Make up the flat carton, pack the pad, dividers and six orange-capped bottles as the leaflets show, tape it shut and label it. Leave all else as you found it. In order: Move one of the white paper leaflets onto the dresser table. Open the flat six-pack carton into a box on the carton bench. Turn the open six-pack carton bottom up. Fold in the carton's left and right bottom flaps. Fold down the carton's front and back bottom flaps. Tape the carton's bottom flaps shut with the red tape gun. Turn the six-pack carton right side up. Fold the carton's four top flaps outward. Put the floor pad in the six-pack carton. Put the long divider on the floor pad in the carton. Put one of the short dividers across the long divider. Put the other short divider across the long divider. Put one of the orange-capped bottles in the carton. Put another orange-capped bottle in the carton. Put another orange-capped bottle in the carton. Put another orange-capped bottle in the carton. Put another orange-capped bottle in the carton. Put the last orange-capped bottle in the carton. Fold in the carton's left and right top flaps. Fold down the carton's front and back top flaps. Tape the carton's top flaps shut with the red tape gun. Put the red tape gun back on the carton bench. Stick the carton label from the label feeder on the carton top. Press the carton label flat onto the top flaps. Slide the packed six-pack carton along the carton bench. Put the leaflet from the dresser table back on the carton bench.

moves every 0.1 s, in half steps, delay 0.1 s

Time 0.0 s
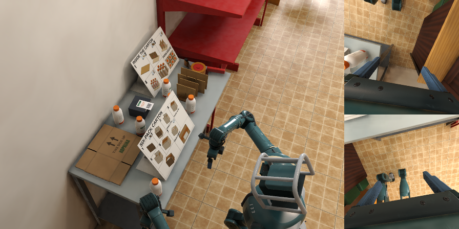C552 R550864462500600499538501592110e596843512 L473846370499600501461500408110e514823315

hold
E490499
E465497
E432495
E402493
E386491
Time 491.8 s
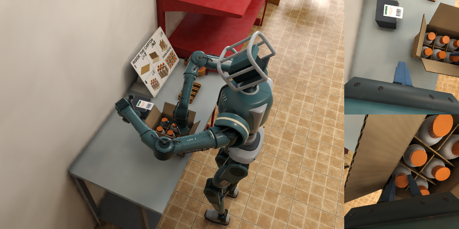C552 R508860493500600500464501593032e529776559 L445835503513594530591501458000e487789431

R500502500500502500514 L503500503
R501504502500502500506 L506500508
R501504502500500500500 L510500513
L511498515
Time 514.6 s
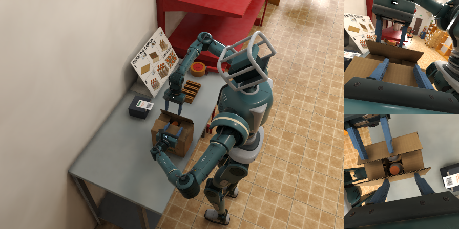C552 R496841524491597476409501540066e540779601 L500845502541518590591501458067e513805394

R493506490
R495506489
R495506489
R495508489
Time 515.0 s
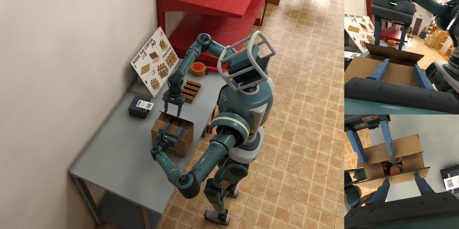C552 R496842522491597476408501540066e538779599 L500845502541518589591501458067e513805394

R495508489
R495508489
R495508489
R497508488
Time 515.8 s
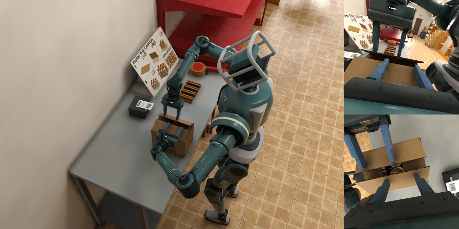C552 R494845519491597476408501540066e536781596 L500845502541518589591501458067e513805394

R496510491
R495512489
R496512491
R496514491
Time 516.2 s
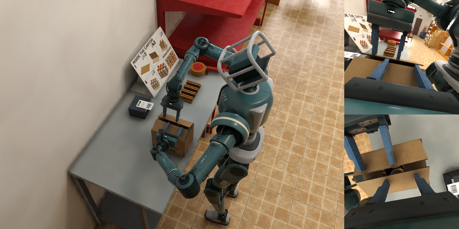C552 R494847518491597476408501540066e536782595 L500845502541518589591501458067e513805394

R497514493
R497514493e496500491
R497514493
R497514493
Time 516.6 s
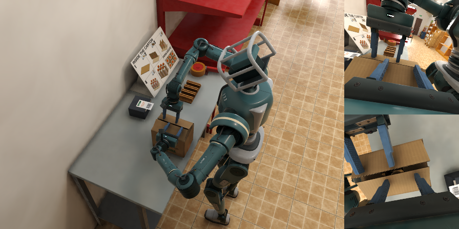C552 R493849516491597476409501540066e535783593 L500845502541518589591501458067e513805394

R495512493
R497514493
R496516491 L497504499
R497516493
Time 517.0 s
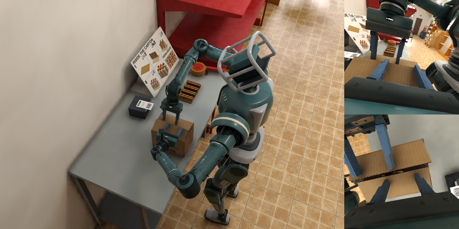C552 R493851515491597476409501541066e534784592 L500845502541518589591501458067e513805394

R498512494
R498510496
hold
R499506498
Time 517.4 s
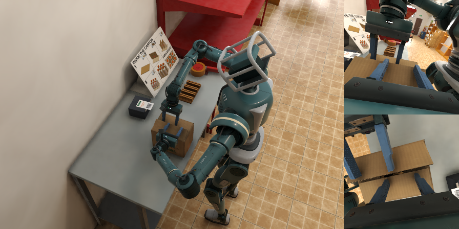C552 R492852515490597476409501541066e534784591 L500845502541518589591501458067e513805394

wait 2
L500508504502500499500
L503512512506500498500
L504514516507498497500
L504516516507498497500
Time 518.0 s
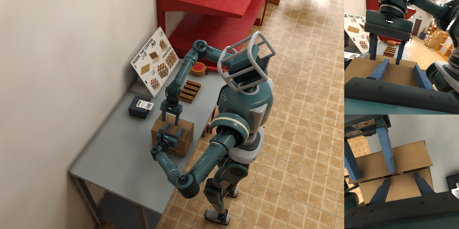C552 R492852515490597476409501541066e534784591 L500846504541515590591501458067e512807395

L504520516509500496500
L505522513509500496500
L505520511507500497500
L504518509506498498500
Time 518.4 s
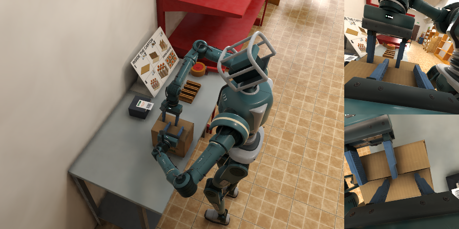C552 R492852515490597476409501541066e534784591 L502849507541508591591501458066e509811398

L503516507504498498500
L502514506504500498500
L499512503
L499512503
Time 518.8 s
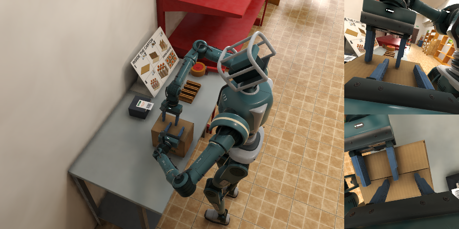C552 R492852515490597476409501541066e534784591 L503852508542503591591501458067e509813400

L498510501
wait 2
L500510500
R501502502
R500486506 L500512500
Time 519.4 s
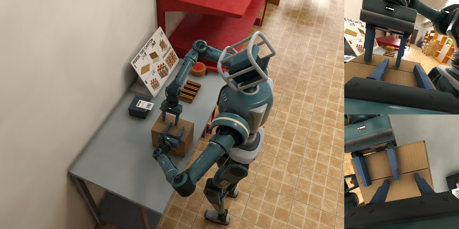C552 R492852515490597476409501541066e534784592 L503852509542503591591501458067e508814400

R504468514 L497512499
R511452530502504499500
R518450549503510497503
R526466572504516494500e537468552
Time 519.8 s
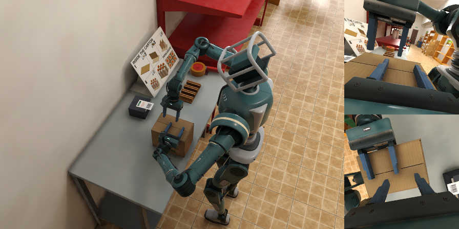C552 R495844521490597477410501544069e537780597 L503852509542503591591501458067e508814400

R530486587506520493495
R533498594506524493500
R533502594506524493500
R533500594508524492500e555488557
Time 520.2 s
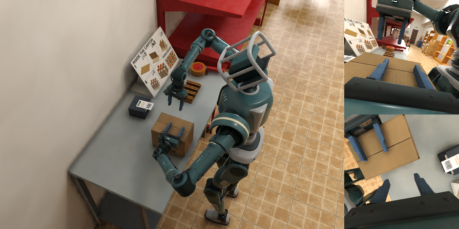C552 R502842540491598483418503558064e548777610 L503852509542503591591500458067e508814400

R534500596508524492500
R536500596508524492500
R537498597508524492503e566494548
R537496597508524492500
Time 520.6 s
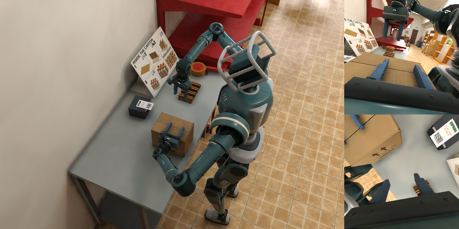C552 R509841560494599489430503572066e561775622 L503852509542503591591500458067e508814400

R534496596508524492496
R533498594508524492500e565502536
R536498596508524492500
R539500597506524493500
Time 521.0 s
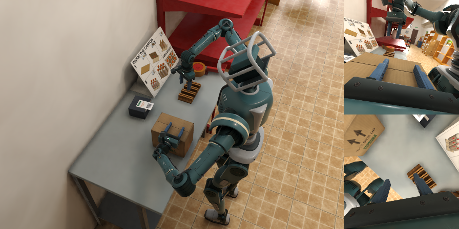C552 R517841580497600495444503583062e575776630 L503852509542503591591501458067e508814400

R537502597505524491500e567508526
R537506597506524489500
R537510593506524489497
R541518591505524487507
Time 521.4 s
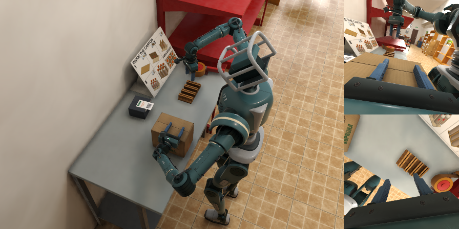C552 R525842600503600498460503592059e589779635 L503852509542503591591501458067e508814400

R544522590503526486500
R545524585502526484500
R545526585502526484500e537514506
R547528585502524484500
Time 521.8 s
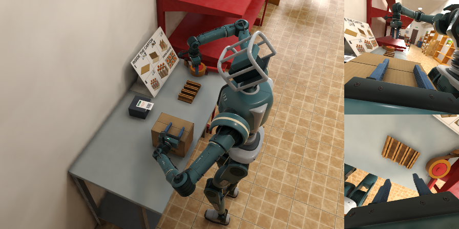C552 R534846618514599498478505597059e599783637 L503852509542503591591500458067e508814400

R548526584504526483497
R550524583504526483507
R550524583502526484500
R548524584503524486500
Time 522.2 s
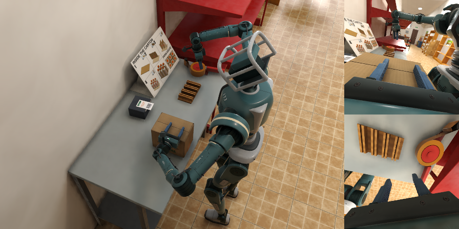C552 R543851634523597496495505600056e604786638 L503852509542503591591500458067e508813400

R546526583502524484497
R545528581502524484500e494504500
R540534579501524482500
R531548569502520480500
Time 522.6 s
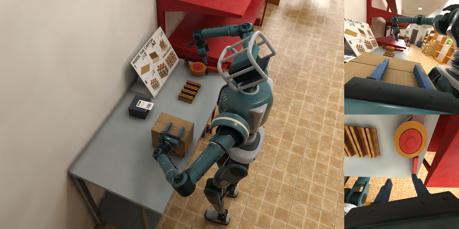C552 R554858653535593491516503599053e605789638 L503852509542503591591501458067e508814400

R526566556499516477500e448528500
R518576538498510479500 Le497496503
R510576524498504479497
R504562514497502484500
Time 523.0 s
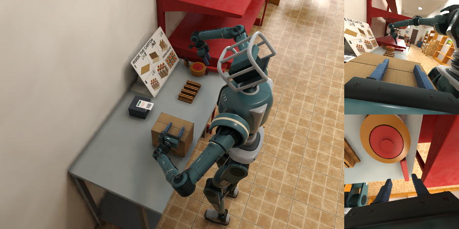C552 R558872662548587486525502597050e592794638 L503852509542503591591501458067e508813400

R499550509497502488500
R498526505
hold
hold
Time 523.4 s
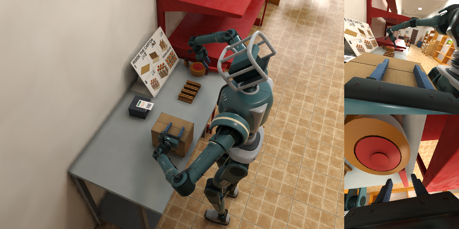C552 R558879664552584484526502597050e586799636 L503852509542503591591500458067e508813400

R500500500
R501502502500500500503
R503504501
R502508499502500499496
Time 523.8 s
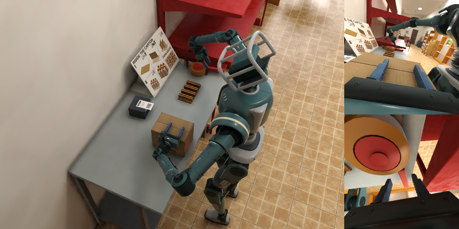C552 R559879664552584485526502597053e586799636 L503852509542503591591500458067e508813400

R504510500
R504512500
R504512500e507512501
R503512501
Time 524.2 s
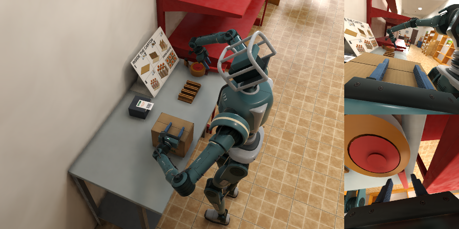C552 R560881664553584485526501597048e587800637 L503852509542503591591500458067e508813400

R503512501
R503510501
R503512501500498500503
R504512500
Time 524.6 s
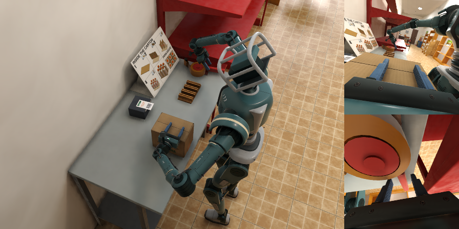C552 R561884664553584486525501597051e587802637 L503852509542503591591501458067e508814400

R504512500500500500494
R504510500
R504510498
R506512498
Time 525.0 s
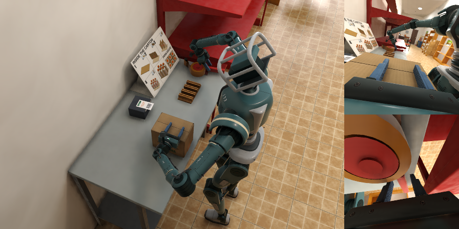C552 R562886664552584486525501597045e588802637 L503852509542503591591500458067e508814400

R506512500
R506512500
R504510500
R504510498500500500503
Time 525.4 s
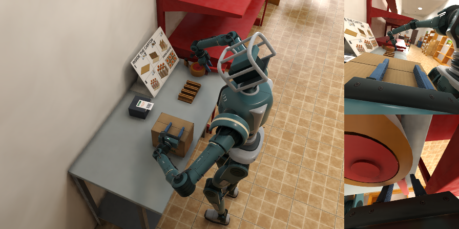C552 R563888663553584486525501597045e588803637 L503852509542503591591500458067e508814400

R506510498
R506512500
R506512500500500500496
R504510500
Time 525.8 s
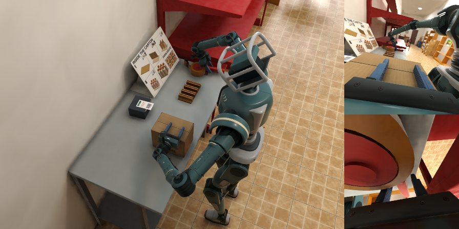C552 R564890663552584486525501597048e589804637 L503852509542503591591500458067e508814400

R504508498
R502506499
hold
hold
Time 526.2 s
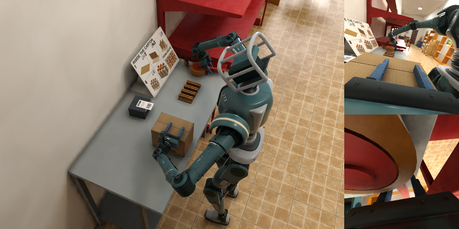C552 R565892663552584486525501597044e589805637 L503852509542503591591500458067e508814400

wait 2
R498500501500500500460
R498500501500500500460
R498500501500500500460
R500500500500500500465
hold
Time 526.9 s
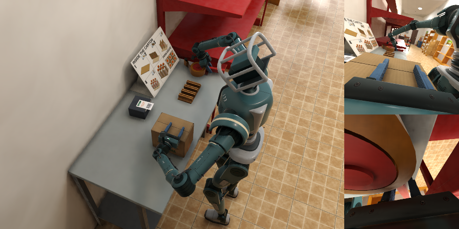C552 R565891663552584486525501597022e589805637 L503852509542503591591500458067e508814400

hold
hold
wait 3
R500490500
R501478502
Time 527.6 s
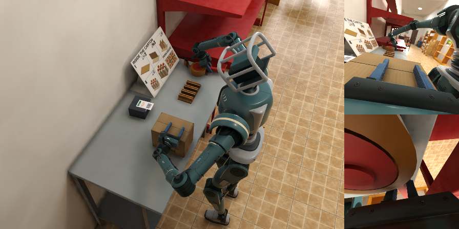C552 R565891663552584485525501597022e589805637 L503852509542503591591500458067e508814400

R496460502
R496444500500500504500
R495430498502500510500
R494426496504500514500e555460507
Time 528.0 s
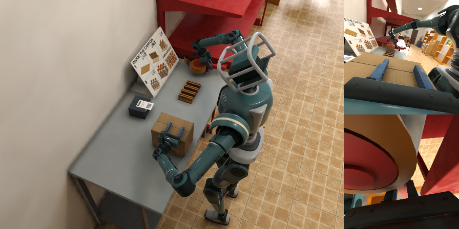C552 R565880663551585486525500597022e596799638 L503852509542503591591500458067e508814400

R493424494503500518500
R491426495505500522500
R490428491506498524500
R487428486505498522500
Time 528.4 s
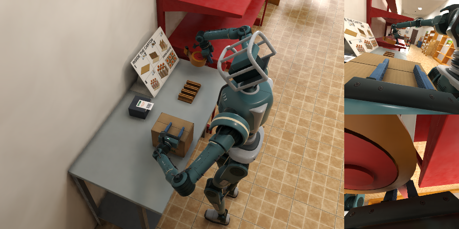C552 R564865662538592490524500597022e609793638 L503852509542503591591500458067e508813400

R487430479503496523500
R486432473503496523500
R487436464504494520500
R486438456503492518500
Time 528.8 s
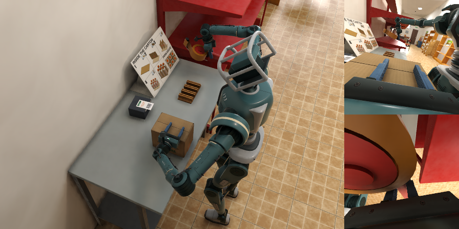C552 R562851656524597494521500598022e620793637 L503852509542503591591500458067e508813400

R484440452501490519500
R483440451501490519500
R482448447501490517500
R478454442501490517500
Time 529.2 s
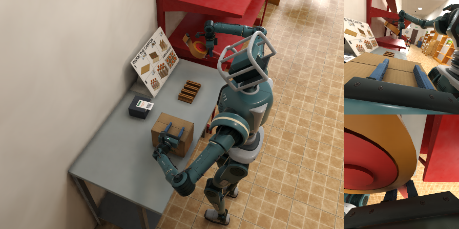C552 R559840647514599497514501599022e625794636 L503852509542503591591500458067e508813400

R474462439500488515500
R474468437500488515500
R473476436499486513500
R472480434498486512500
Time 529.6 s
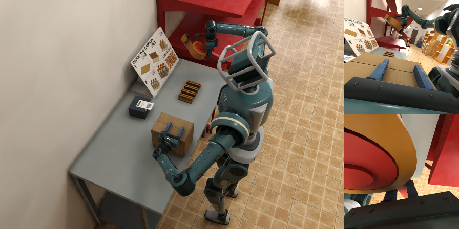C552 R554832632503600499504501600022e626793635 L503852509542503591591500458067e508813400

R471484432498488512500
R470486430498488512500
R470484430498488512500
R471484432498486512500e477478501
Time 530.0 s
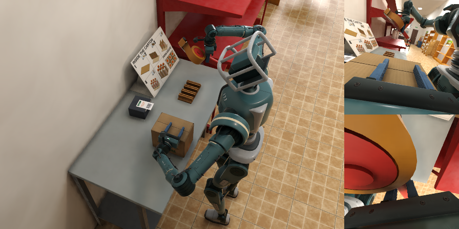C552 R548829617496600499495501600022e622791636 L503852509542503591591500458067e508813400

R474484437499488509500
R476486443499490509500
R481492454499492507500
R486496471498494505500
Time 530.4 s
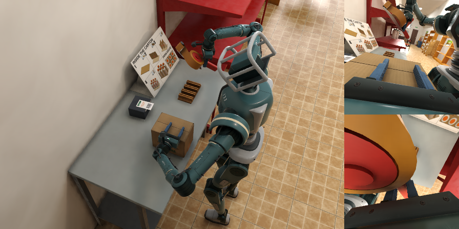C552 R544827605491600499487500599022e616786637 L503852509542503591591500458067e508813400

R492496486
hold
R497498499499500503500
R498498501
R496498500500498504500
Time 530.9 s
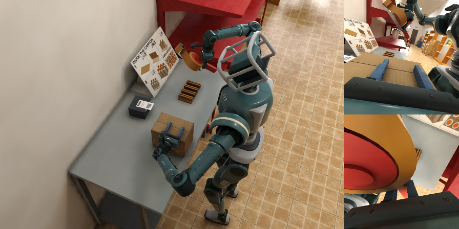C552 R543827604489599498486500599022e615786637 L503852509542503591591500458067e508813400

R474496500500490511500
R452496499501482517500
R438494498502476521500
R438492498503476523500
